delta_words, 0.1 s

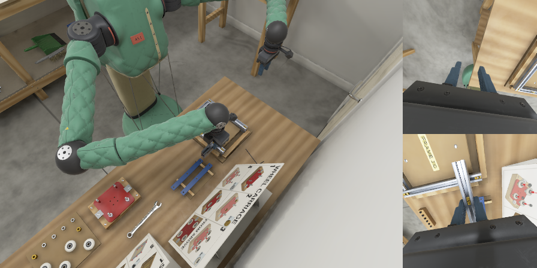R 60 858 440, -1 100 0, 74 0 -67, 20. L 312 822 826, 0 100 0, -68 0 -73, 40. Base. Camera 974, 1 87 49, 100 -2 0

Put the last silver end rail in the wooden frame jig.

R right 46 down 5 away 29 tipaway 0 close 8 L right 0 B500500500
